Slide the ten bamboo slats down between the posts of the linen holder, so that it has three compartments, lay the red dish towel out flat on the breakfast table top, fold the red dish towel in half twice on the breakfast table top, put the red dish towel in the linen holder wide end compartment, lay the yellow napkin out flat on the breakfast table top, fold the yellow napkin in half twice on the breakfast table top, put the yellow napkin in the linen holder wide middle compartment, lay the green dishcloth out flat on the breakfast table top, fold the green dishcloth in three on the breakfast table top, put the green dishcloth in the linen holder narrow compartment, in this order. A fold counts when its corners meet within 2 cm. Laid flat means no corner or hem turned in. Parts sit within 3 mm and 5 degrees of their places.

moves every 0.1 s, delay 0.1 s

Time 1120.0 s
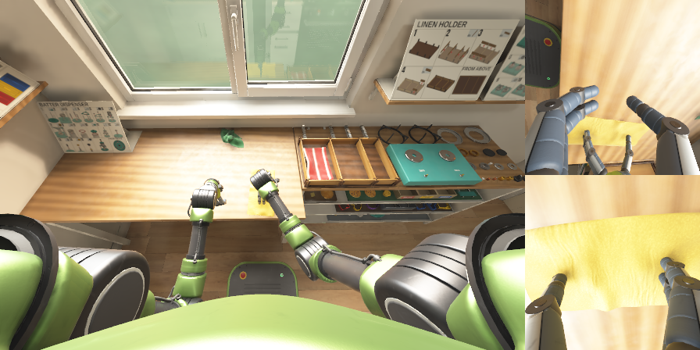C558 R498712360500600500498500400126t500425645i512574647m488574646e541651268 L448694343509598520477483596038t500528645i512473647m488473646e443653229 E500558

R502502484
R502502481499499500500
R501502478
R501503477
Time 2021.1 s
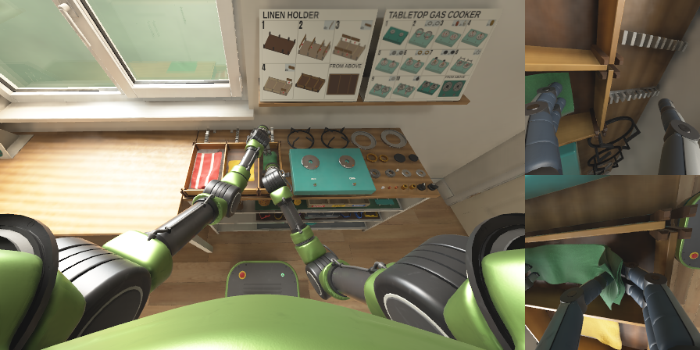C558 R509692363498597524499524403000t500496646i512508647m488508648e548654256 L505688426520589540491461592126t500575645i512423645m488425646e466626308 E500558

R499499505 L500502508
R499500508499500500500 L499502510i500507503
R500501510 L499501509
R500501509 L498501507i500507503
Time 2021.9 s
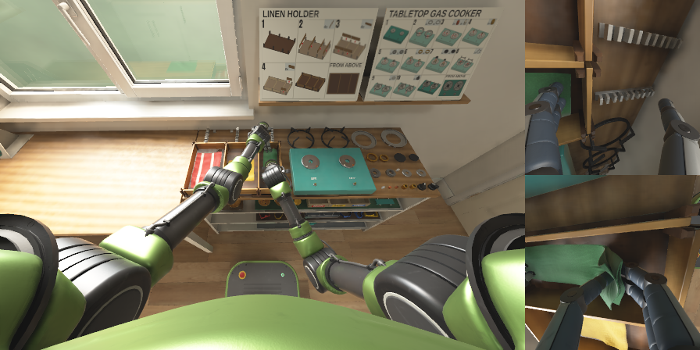C558 R508691367498597523500523403000t500496646i512508647m488508648e546653260 L505687431520590539491462592126t500575645i512425646m488425646e468618315 E500558

L498488498i500506502
L499483497500500499500i500504501
L499480497498500499500i500497499
L498481495494501498500i500495498
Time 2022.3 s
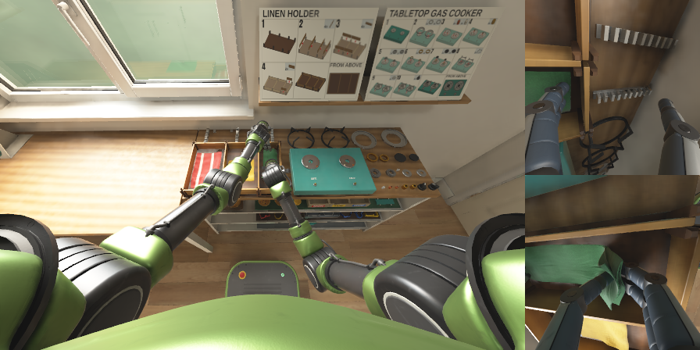C558 R508691367498597523500523403000t500496646i512508647m488508648e546653260 L505685431520589540491461592126t500575645i512432649m488426646e467620313 E500558

L497482493491503497500i500495498
L497483489488504496500i500497499
L497484485486504495500
L497484481486504495500
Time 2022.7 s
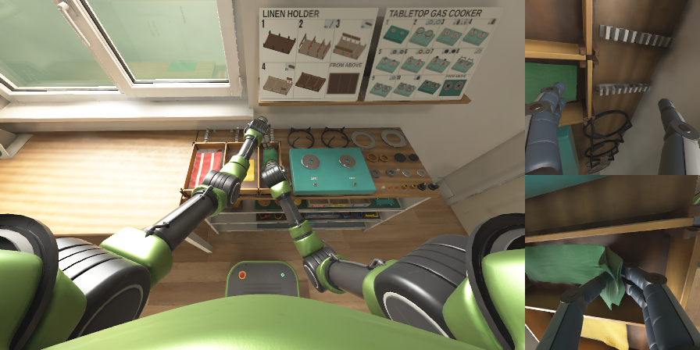C558 R508691367498597523500523403000t500496646i512508647m488508648e546653260 L504680429523592532492469595126t500575645i512427647m488426646e466621313 E500558

L497485478486505495500
L497487474486505495500
L497488472486505495500
L497491473488504496500
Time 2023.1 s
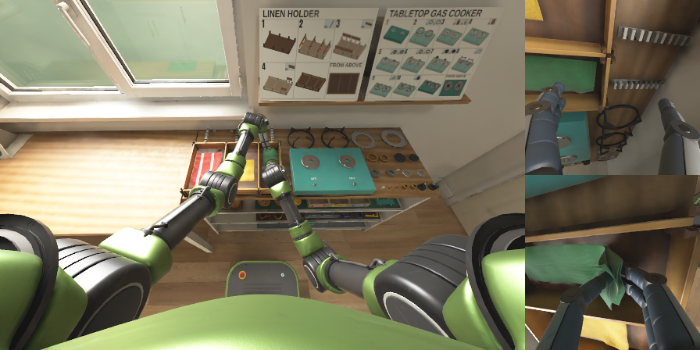C558 R508691367498597523500523403000t500496646i512508647m488508648e546653260 L504675423530594517495484599126t500575645i512426647m488426646e463622313 E500558

L498492477490503497500
L499495484493502498500
hold
hold
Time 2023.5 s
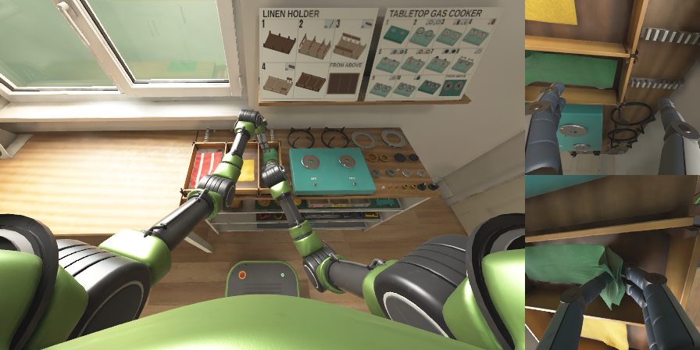C558 R509691367498597523500523403000t500496646i512508647m488508648e546653260 L503673416534594505498495600126t500575645i512426647m488426646e462624311 E500558

L500499498
hold
hold
R499500498499500500500t500528481i500477487m500477487 L496498497
R499500497498500500500t500511492i500491494m500491494 L492496496500499501500
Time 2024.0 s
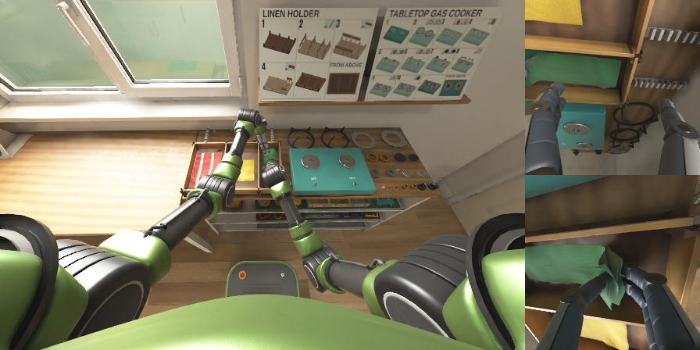C558 R508691367498597523500523403000t500496646i512508647m488508648e546653260 L503673415534594503499497600126t500575645i512426647m488426646e462624311 E500558

R499499497496500500500t500490498i500507498m500506498 L485494494
R500499497494500500500t500483499i500512499m500512499 L480492493501498502500
R500499499490500500500t500482501i500514501m500514501 L477491491
R500501501486500500500t500489501i500509501m500509501 L476492491501498502500
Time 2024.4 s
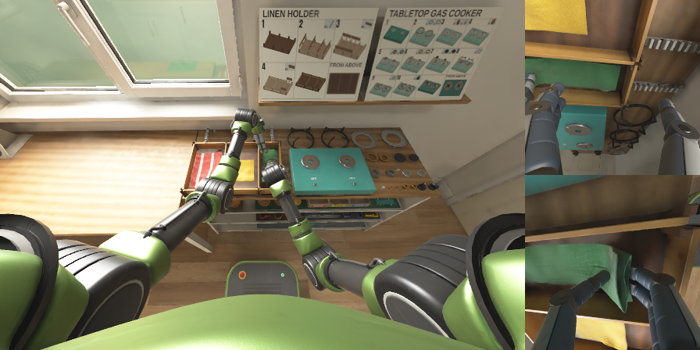C558 R508692367498598518500518402014t500484645i512515646m488515646e546653261 L498671413533594504497497600126t500575645i512426647m488426646e460626310 E500558

R500502503482499500500t500497500i500503500m500503500 L475492490500498502500
R500502505480499500500 L474493490500498502500
R500502504480499500500t500501500i500499500 L474494489500498502500
R500502503482500500500 L476493490500498502500
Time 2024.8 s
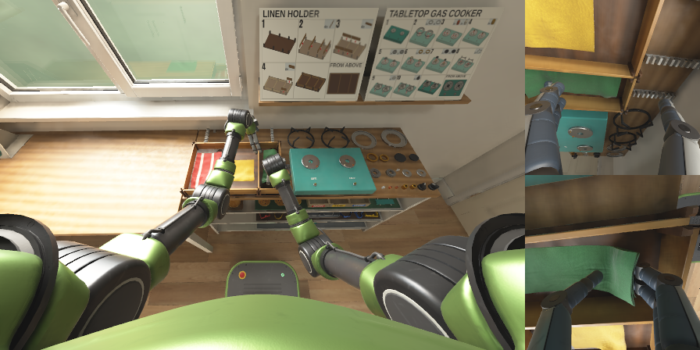C558 R508693367498600500500500400026t500478645i512521646m488521646e543651269 L490669410531595505495496600126t500575645i512426647m488426646e457630306 E500558

R500503501484500500500 L477493490500498502500
R501503501485500501500 L476491490500498502500
R501503501488500500500 L475492490500498502500
R501502501491500500500 L476493490
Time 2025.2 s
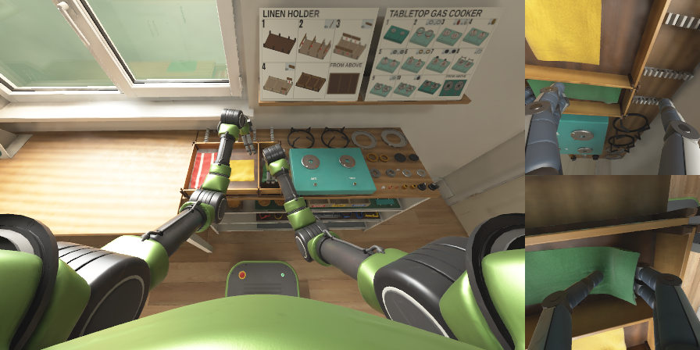C558 R508694368498598481500481402025t500479645i512520646m488521646e540647279 L483667407529596506493496600126t500575645i512426647m488426646e454633303 E500558

R501502500494500500500 L480494491500499501500
R501503500 L484495492500499501500
R501503499498500500500 L490496494500499501500
Rt500498501
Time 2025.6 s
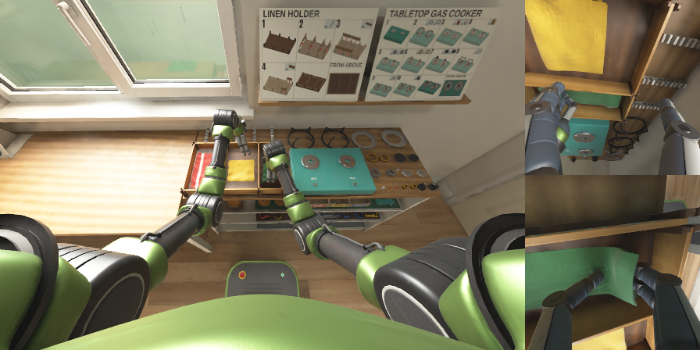C558 R509694368498597475500475403023t500480645i512520646m488521646e540645284 L477665405527596507492495600126t500575645i512426647m488426646e452635301 E500558

hold
hold
Rt500497501
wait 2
Rt500496502
L501500500
Rt500495502
hold
L501499500
hold
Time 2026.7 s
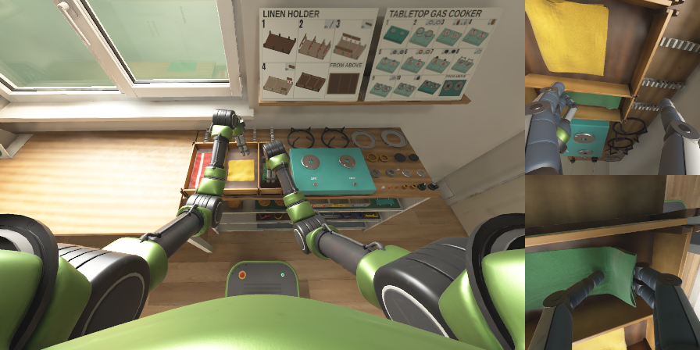C558 R509694369498597475500475403024t500480645i512520646m488521646e539645284 L476665405527596507491495600126t500575645i512426647m488426646e451635301 E500558

Rt500494502
hold
Ri500516501m500516501
Ri500522503m500522503
Ri500522502m500522502
Ri500520500m500520500
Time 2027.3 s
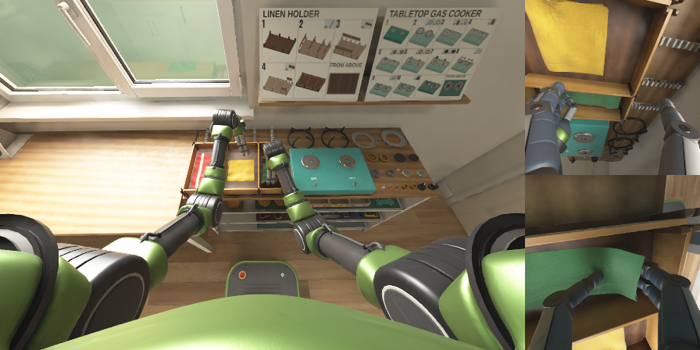C558 R509694369498597475501475403040t500479645i512536649m488537649e539645285 L476665405527596507491495600126t500575645i512426647m488426646e451635301 E500558

Ri500517498m500516498
hold
hold
Ri500502499
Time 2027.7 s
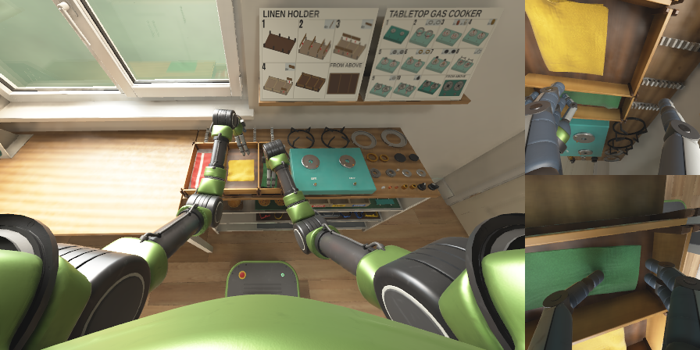C558 R509694369498597475501475403058t500479645i512555647m488554647e539645285 L476665405527596507491495600126t500575645i512426647m488426646e451635301 E500558

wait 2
R501502498
R501500498
R501496498
R500491498
R500486499502500500500 L500499498
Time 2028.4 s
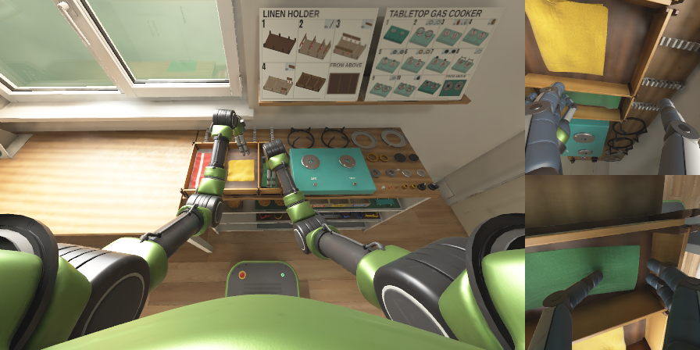C558 R509693368498597475500475403061t500477646i512556647m488555647e539645284 L476665405527596507491495600126t500575645i512426647m488426646e451635301 E500558

R500480499504500500500 L499499496
R500474499507500500500 L497498492
R500469499509500500500 L495496487
R500468499510500500500 L494496482
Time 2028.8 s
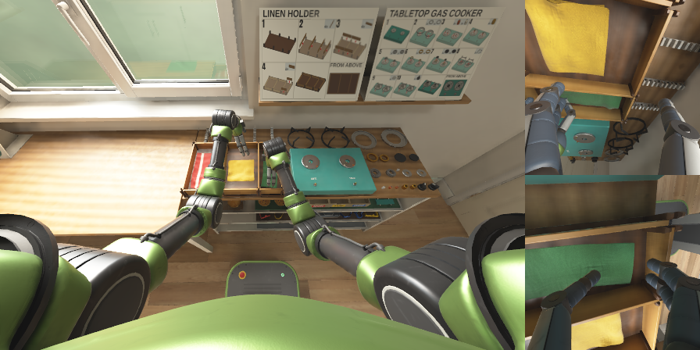C558 R509687368498598479500479402064t500474647i512556647m488555647e539645283 L475665404527596507491495599126t500575645i512426647m488426646e451636300 E500558

R500469500509500500500 L494496480
R501478500507500500500 L496497484
hold
hold
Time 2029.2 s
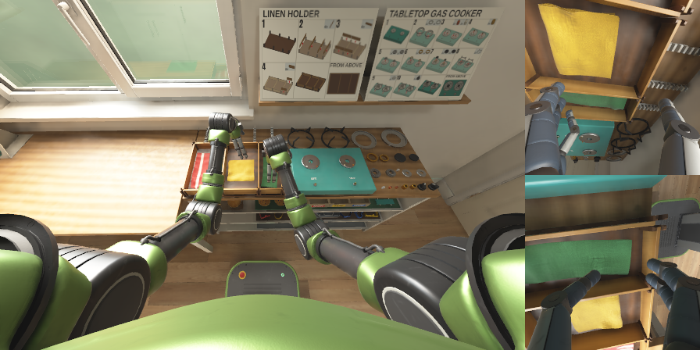C558 R509678369498599488500488401064t500474647i512556647m488555647e540646281 L474664399527596507491495599126t500575645i512426647m488426646e450639296 E500558

hold
R500499499
hold
R501495504501500500500t500478498i500491500m500491499 L500499493
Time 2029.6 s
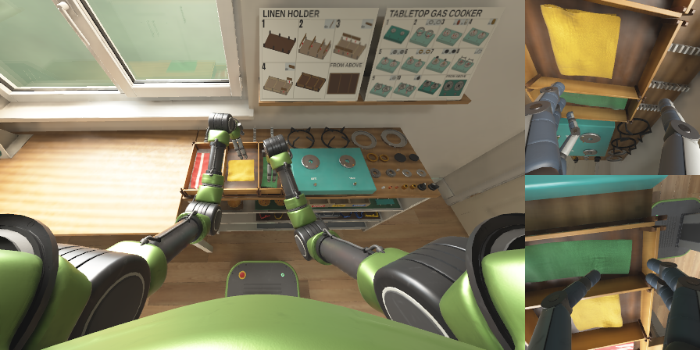C558 R509678369498599489500489401064t500474647i512556647m488555647e540646280 L474664398527596507491495600126t500575645i512426647m488426646e450639295 E500558

R502489512503500501500t500470498i500499500m500500499 L501499484
R506484527505500502500t500466498i500510500m500510500 L503500472499500499500
R511482541507501502500t500471499i500519500m500519500 L507502462
R514483551507501502500t500481500i500518500m500518500 L511503458
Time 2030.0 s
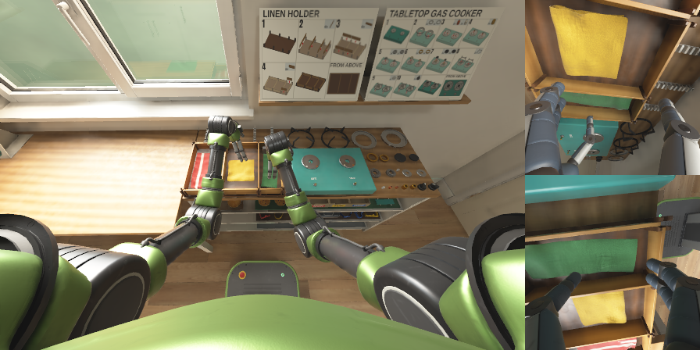C558 R510675374497600492501492400100t500441646i512559647m488559647e540646282 L474664393527596507491496600126t500575645i512426647m488426646e450641293 E500558

R514487552507501502500t500489500i500511500 L515504458499501499500
R511491548506500501500t500495500i500505500m500505500 L518504462
R507495542505500501500 L519505466499501498500
R504497536504500500500 L520505470499501498500
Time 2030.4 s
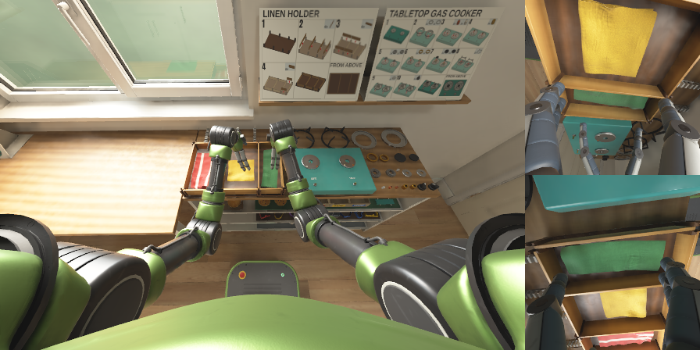C558 R513671390495600499500499400126t500425646i512574647m488574647e539641292 L479665381528596506492496600126t500575645i512426647m488426646e450646282 E500558

R502498532504500500500 L521506472499502498500
R499499530 L523507474
R497500528503500499500 L525508476499502499500
R495502525 L527509479500502499500
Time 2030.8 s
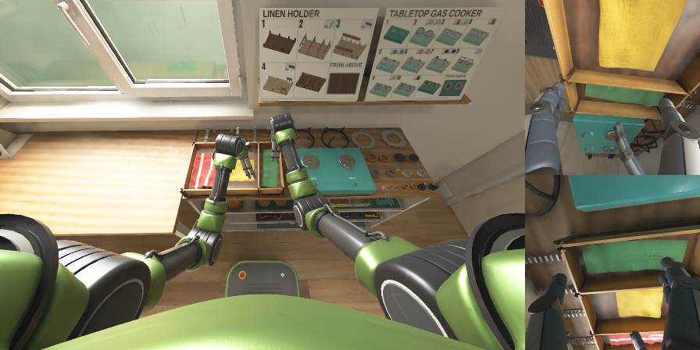C558 R514671401495600502500502400126t500425646i512574647m488574647e539636300 L485667372530595505493497600126t500575645i512426647m488426646e451649275 E500558

R494504523503500499500 L529509481500502498500
R493505519 L528509483
R494504514 L524507486
R495502509502500500500 L518505490500501499500
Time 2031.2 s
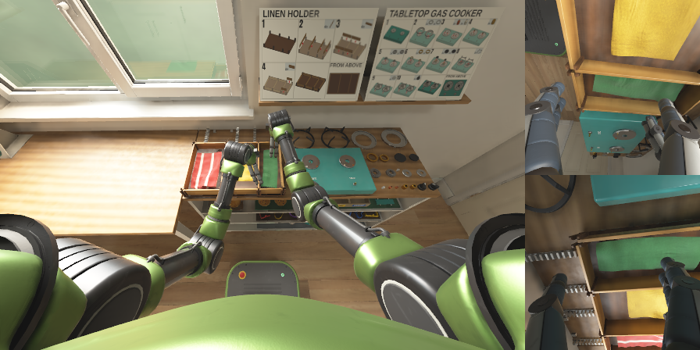C558 R512672408496600504500504400126t500425646i512574647m488574647e537631305 L494670366531595504495497600126t500575645i512426647m488426646e452650271 E500558

R497501504 L511503494
hold
hold
hold
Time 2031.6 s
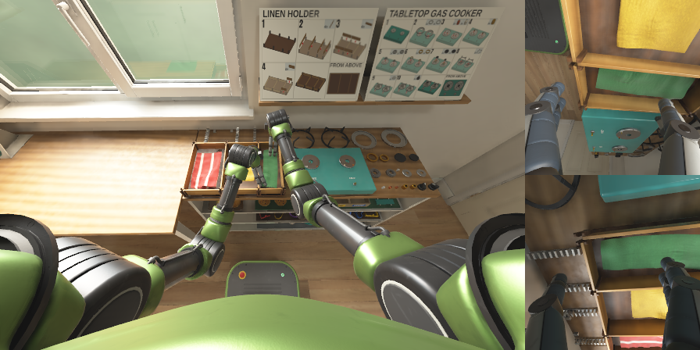C558 R511673410496600505500505400126t500425646i512574647m488574647e536629307 L498671365532595504496498600126t500575645i512426647m488426646e453651269 E500558

hold
R503496494501501500500 L501498496500500501500
R508491489 L502497493500500502500
R516485480502502501500 L504496489500500503500
R523480473503503501500 L506495486500501505500
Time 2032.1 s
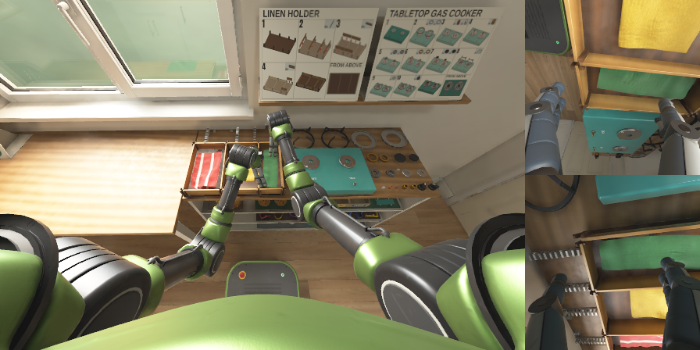C558 R512672408496600506499506400126t500425646i512574647m488574647e537630305 L498671363531595504496498600126t500575645i512426647m488426646e453651269 E500558

R529477467503504501500 L507496483500501505500
R532477463503504501500 L508497482500501506500
R533478459503504501500 L508499481500501506500
R534480457502504500500 L507499482500501506500
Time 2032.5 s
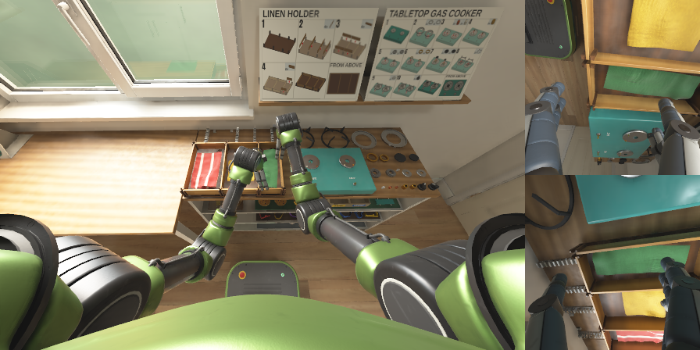C558 R521665399495599510495510401126t500425646i512574647m488574647e541638297 L500670359526597503497497600126t500575645i512426647m488426646e453651267 E500558

R533484459502504500500 L506500484
R530487463501504500500 L505501487500501503500
R527489468501504500500 L505501489500501503500
R526489469501504500500 L505501490500501503500
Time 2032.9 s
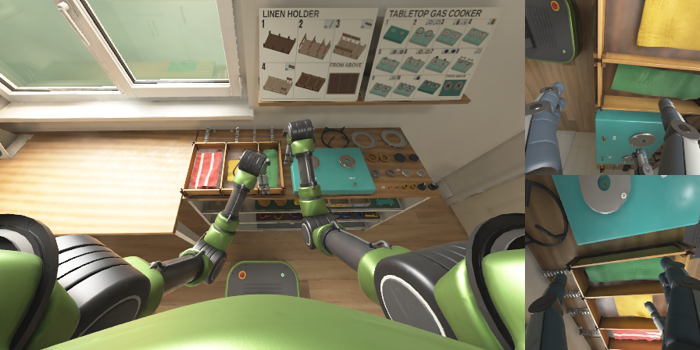C558 R531660387495599513491513401126t500425646i512574647m488574647e546644287 L502670354521598503498497600126t500575645i512426647m488426646e454652265 E500558

R531487462501504500500 L507500488499501504500
R538485454502505500500 L508501486499501504500
R539484450502506500500 L509501484499501505500
R536486451503506500500 L509501484499501505500
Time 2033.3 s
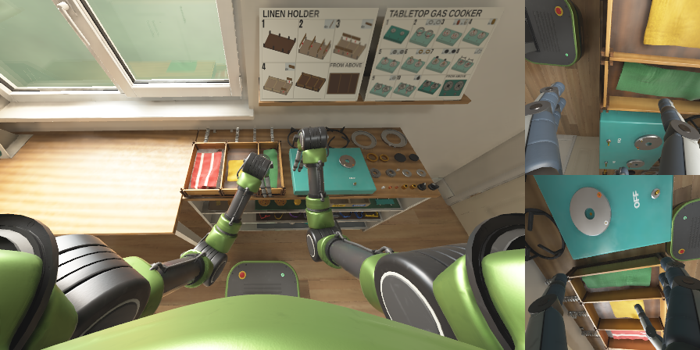C558 R541656375495599515486515402126t500425646i512574647m488574647e549648278 L504671351517598502499498600126t500575645i512426647m488426646e455652264 E500558

R528488456502505500500 L508502485
R522490460501504500500 L507503486499500503500
R517491464501503499500 L507504487499500503500
R514492465501503499500 L507503487500500503500
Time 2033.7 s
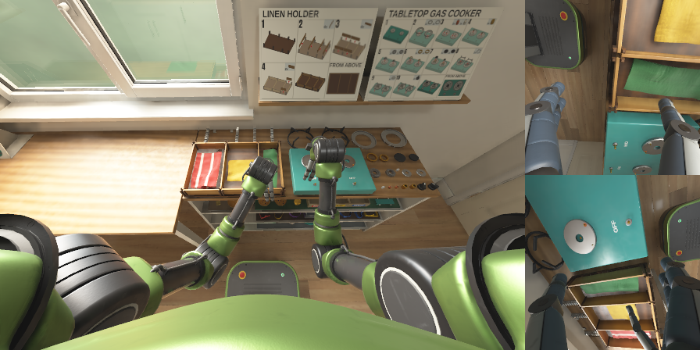C558 R550652362496598518481517403126t500425646i512574647m488574647e552652267 L506672346513599501500499600126t500575645i512426647m488426646e455652263 E500558

R513493467501503499500 L507503488500500503500
R512493469501503500500 L506502488500500503500
R509494472500503500500 L506502489499500503500
R506496475500503500500 L506503490499500503500
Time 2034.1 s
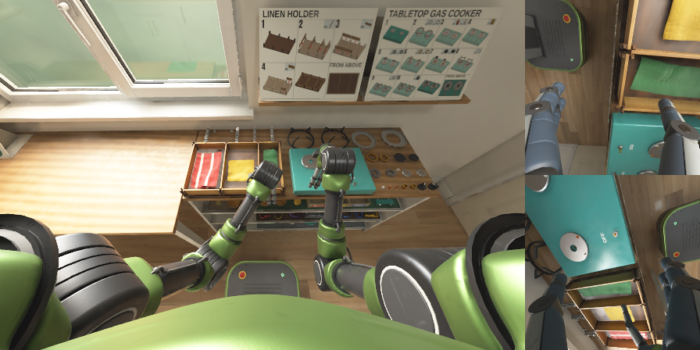C558 R554650352497598520478519404126t500425646i512574647m488574647e553654258 L509673343509600501500499600126t500575645i512426647m488426646e456652262 E500558

R503498480 L505503492
R501499485501502499500 L503503495
L502502496500500501500
R499499495
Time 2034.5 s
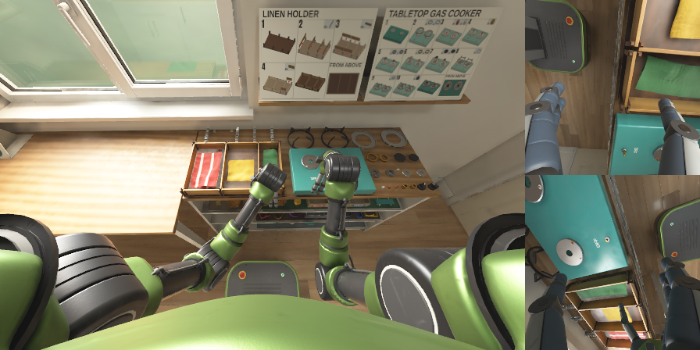C558 R556649346498598520475519405126t500425646i512574647m488574647e553654253 L510674341507600500500500600126t500575645i512426647m488426646e456652261 E500558

hold
hold
R499500499
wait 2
L499499499
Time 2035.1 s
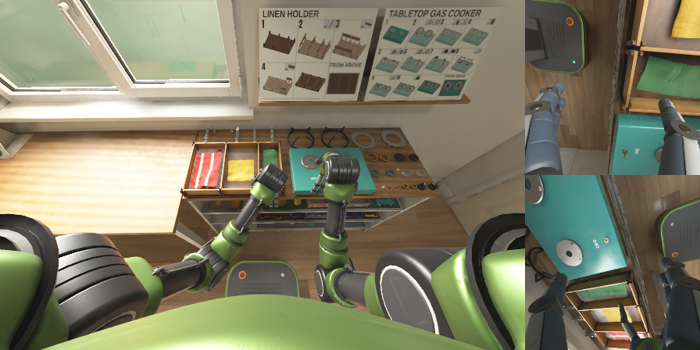C558 R556650345498598521475519405126t500425646i512574647m488574647e553654251 L510674340506600500500500600126t500575645i512426647m488426646e456652261 E500558

R498500499
L498499499
hold
hold
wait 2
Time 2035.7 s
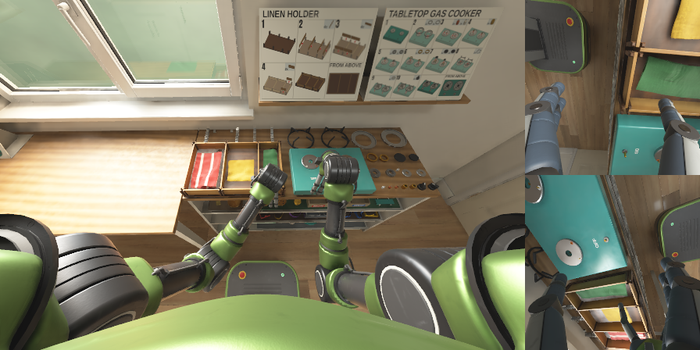C558 R555650345498598521475519405126t500425646i512574647m488574647e553654251 L510674340507600500500500600126t500575645i512426647m488426646e456652261 E500558

B496500500
B485499500
L500499498 B470499501
B455498501
B445498501
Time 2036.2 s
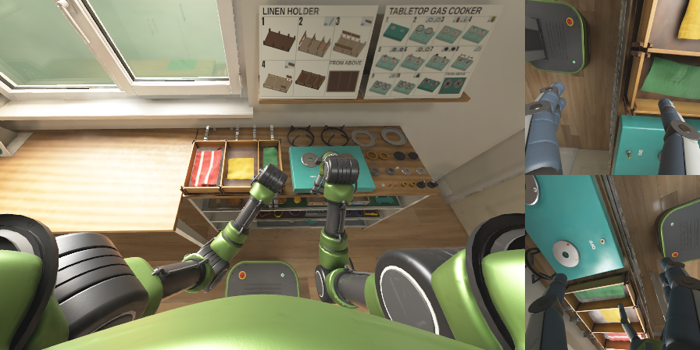C558 R555650344498598520475519405126t500425646i512574647m488574647e554654248 L510674339507600500500500600126t500575645i512426647m488426646e456652258 E500558

B441497501
B443497501
B450497501
B462498501
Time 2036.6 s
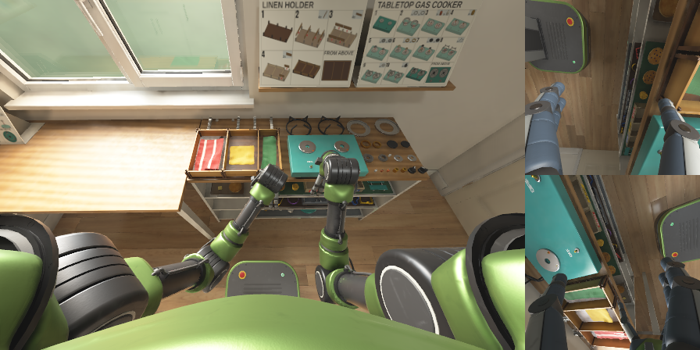C558 R555649345498598521475520405126t500425646i512574647m488574647e553654252 L510674341507600501500499600126t500575645i512426647m488426646e456652262 E500558

B478499500
hold
hold
hold
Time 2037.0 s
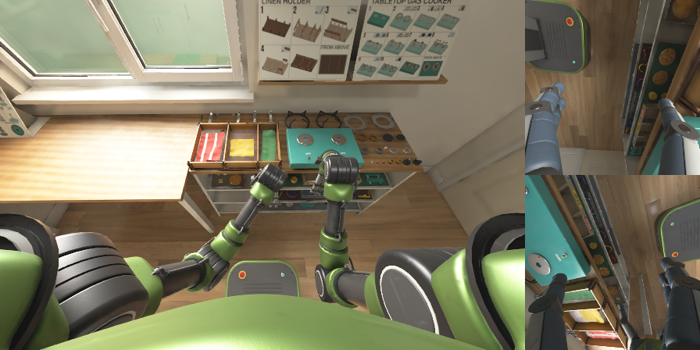C558 R555649346498598521475520405126t500425646i512574647m488574647e553654253 L510674342506600501500499600126t500575645i512426647m488426646e456652263 E500558

hold
hold
hold
hold
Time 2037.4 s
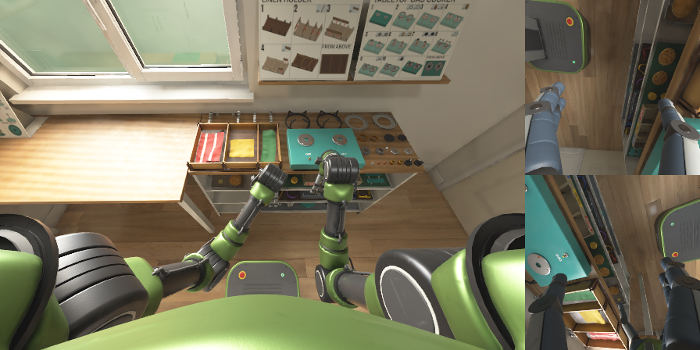C558 R555650345498598520475519405126t500425646i512574647m488574647e553654250 L510674340507600500500500600126t500575645i512426647m488426646e456652260 E500558

hold
hold
hold
hold
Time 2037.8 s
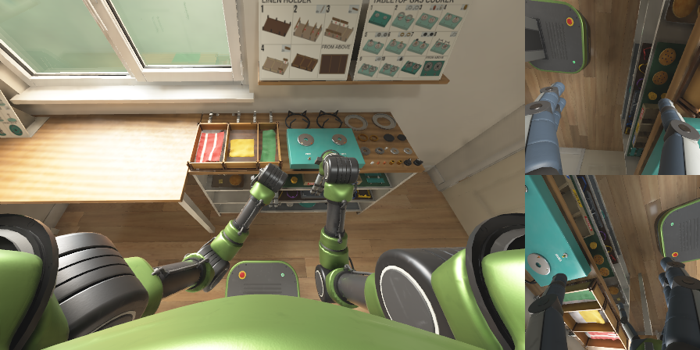C558 R555650345498598520475519405126t500425646i512574647m488574647e553654251 L510674340506600500500500600126t500575645i512426647m488426646e456652261 E500558

hold
hold
hold
hold
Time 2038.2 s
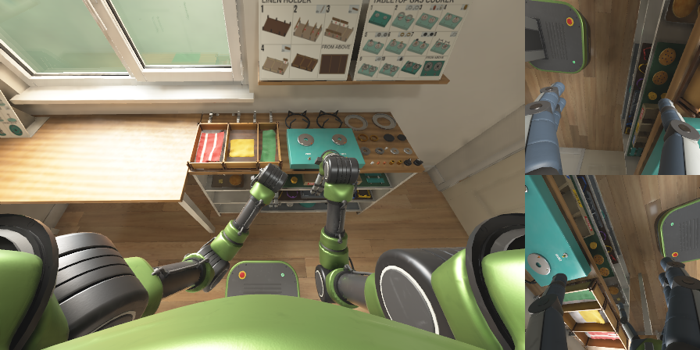C558 R555650345498598521475520405126t500425646i512574647m488574647e553654251 L510674340507600500500500600126t500575645i512426647m488426646e456652261 E500558

hold
hold
hold
hold
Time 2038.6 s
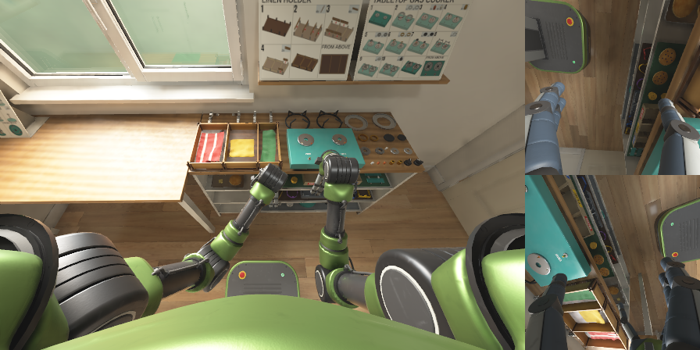C558 R555650345498598521475519405126t500425646i512574647m488574647e553654251 L510674340506600500500500600126t500575645i512426647m488426646e456652261 E500558

hold
hold
hold
hold
